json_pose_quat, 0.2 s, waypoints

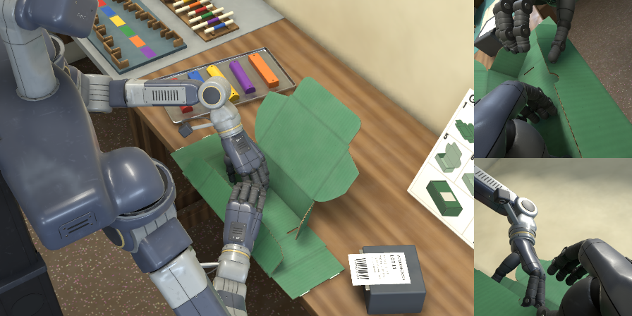R 383 -45 79, 66 65 -37, 26 25 93, 43, tips 13 19 124, 21 77 126, 4 77 125, -12 78 122, -28 79 110. L 431 39 17, 1 0 -100, -4 100 0, 57, tips 15 -10 125, 21 -80 125, 4 -84 125, -12 -85 122, -27 -87 109. Base. Camera -173 -942 1259, 37 61 -70, 84 -54 -3
{"right": {"position": [0.383, -0.045, 0.079], "rotation": [0.216, 0.320, 0.762, 0.520], "gripper": 0.043, "thumb": [0.013, 0.019, 0.124], "index": [0.021, 0.077, 0.126], "middle": [0.004, 0.077, 0.125], "ring": [-0.012, 0.078, 0.122], "little": [-0.028, 0.079, 0.110]}, "left": {"position": [0.431, 0.039, 0.017], "rotation": [0.003, -0.019, 1.000, 0.001], "gripper": 0.057, "thumb": [0.015, -0.010, 0.125], "index": [0.021, -0.080, 0.125], "middle": [0.004, -0.084, 0.125], "ring": [-0.012, -0.085, 0.122], "little": [-0.027, -0.087, 0.109]}, "base": [0.000, 0.000, 0.000]}

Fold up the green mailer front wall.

{"right": {"position": [0.384, -0.046, 0.071], "rotation": [0.216, 0.321, 0.765, 0.515], "gripper": 0.053, "thumb": [0.011, 0.009, 0.125], "little": [-0.028, 0.080, 0.110]}, "left": {"position": [0.430, 0.040, 0.007], "rotation": [0.000, -0.018, 1.000, -0.002], "gripper": 0.058, "index": [0.021, -0.083, 0.125], "ring": [-0.012, -0.084, 0.122], "little": [-0.028, -0.086, 0.109]}}
